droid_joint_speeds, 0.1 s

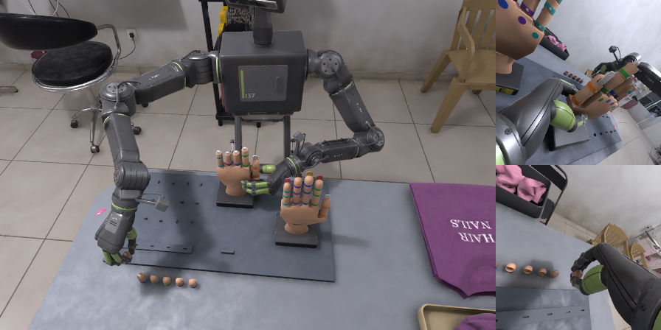R joints 102 43 -106 69 -114 63 -119, 666 -358 110, 5 -4 -100, 89 -44 6, 9, tips 15 34 124, 23 56 125, 7 60 126, -10 43 56, -22 41 51. L joints 27 34 -49 123 37 -26 93, 410 -58 102, -9 -98 -15, -100 9 -1, 22, tips 16 -29 124, 25 -66 125, 6 -66 125, -11 -43 56, -22 -41 51. Torso joints 330. Base. Camera 1028 -11 871, -66 -4 -75, -2 100 -4

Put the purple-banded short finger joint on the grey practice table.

[-0.54, -0.16, 0.16, -0.46, -0.30, -0.28, 0.08, 1.00, 0.000, 0.000, 0.000, 0.000, 0.000, 0.000, 0.000, 0.000, 0.000, 0.000, 0.000, 0.000, 0.000, 0.000, 0.000, -0.03, 0.00, -0.02, -0.04, -0.01, 0.06, -0.03, 0.93, 0.000, 0.000, 0.000, 0.000, 0.000, 0.000, 0.000, 0.000, 0.000, 0.000, 0.000, 0.000, 0.000, 0.000, 0.000, 0.021, 0.000, 0.000, 0.00]
